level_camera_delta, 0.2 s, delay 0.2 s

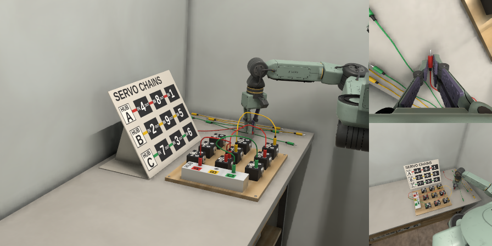R 282 555 1704, -2 100 7, -91 1 -41, 10. Base. Camera 604, 1 30 95, 100 -3 0

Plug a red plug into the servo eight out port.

R479498505506535502498 B500500500
